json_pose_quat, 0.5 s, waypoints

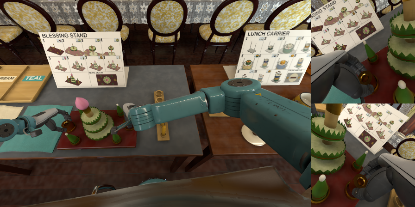R 409 74 79, -3 20 -98, 98 17 0, 32, tips 16 24 124, 20 72 125, 4 70 125. L 439 357 64, -3 -23 -97, -99 12 0, 32, tips 15 -24 124, 21 -71 125, 4 -71 125. Base. Head -8 55. Camera 121 -10 609, 57 -8 -82, -14 -99 0
{"right": {"position": [0.409, 0.074, 0.079], "rotation": [0.079, -0.639, -0.762, -0.068], "gripper": 0.032, "thumb": [0.016, 0.024, 0.124], "index": [0.020, 0.072, 0.125], "middle": [0.004, 0.070, 0.125]}, "left": {"position": [0.439, 0.357, 0.064], "rotation": [0.088, 0.659, -0.742, 0.080], "gripper": 0.032, "thumb": [0.015, -0.024, 0.124], "index": [0.021, -0.071, 0.125], "middle": [0.004, -0.071, 0.125]}, "base": [0.000, 0.000, 0.000], "head": [-0.139, 0.961]}

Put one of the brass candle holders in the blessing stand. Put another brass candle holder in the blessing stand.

{"right": {"position": [0.409, 0.074, 0.080], "gripper": 0.018, "thumb": [0.017, 0.042, 0.119], "index": [0.020, 0.061, 0.122], "middle": [0.005, 0.062, 0.123]}, "left": {"position": [0.438, 0.357, 0.052], "rotation": [0.087, 0.659, -0.743, 0.080], "gripper": 0.017, "thumb": [0.016, -0.043, 0.119], "index": [0.020, -0.060, 0.123], "middle": [0.004, -0.063, 0.122]}}
